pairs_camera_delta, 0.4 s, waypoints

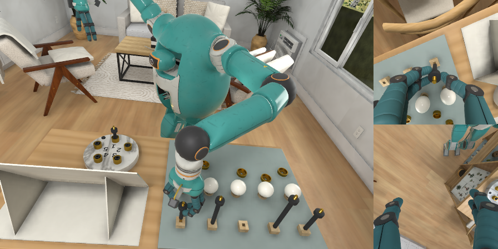R -454 -412 968, -10 78 62, 65 52 -55, 126, tips 0 -75 146, 12 74 147, -12 74 147. L -12 220 589, -10 78 62, -90 -34 28, 15, tips 0 16 145, 12 -16 146, -12 -16 146. Base. Camera 646, 10 -78 -62

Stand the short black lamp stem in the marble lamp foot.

R: position x=+0 y=+0 z=+0 middle middle_x=+0 middle_y=+0 middle_z=+0 | L: position x=-11 y=-81 z=-5 grip=-15 thumb thumb_x=+0 thumb_y=-14 thumb_z=-5 index index_x=+0 index_y=+12 index_z=-4 middle middle_x=+0 middle_y=+12 middle_z=-4 | base forward=+0 left=+0 turn_left=+0.0
